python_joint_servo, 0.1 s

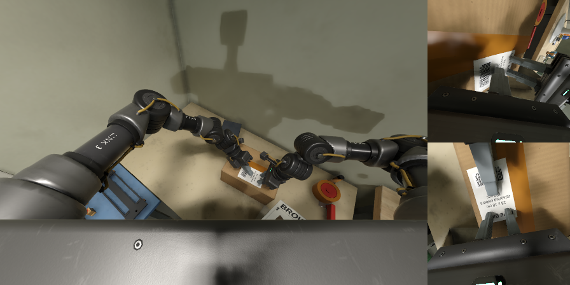R joints 60 49 -92 132 -66 -36 102, 348 -219 149, 15 24 -96, 85 -52 0, 26. L joints 77 -7 -125 75 -16 27 -34, 377 -171 150, -44 -60 -67, -40 -54 75, 0. Torso joints 900. Base. Head 0 56. Camera 119 -1 784, 56 0 -83, 0 -100 0
right.servo_j([1.043, 0.855, -1.603, 2.300, -1.143, -0.631, 1.786])
right.gripper.move(0.026)
left.servo_j([1.346, -0.120, -2.179, 1.304, -0.287, 0.467, -0.593])
left.gripper.move(0.000)
torso.move(0.900)
base.move(0.000, 0.000, 0.000)
head.move(0.001, 0.977)

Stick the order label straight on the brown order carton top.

right.servo_j([1.033, 0.854, -1.604, 2.286, -1.136, -0.635, 1.770])
left.servo_j([1.359, -0.076, -2.190, 1.307, -0.287, 0.502, -0.619])
head.move(0.004, 0.978)
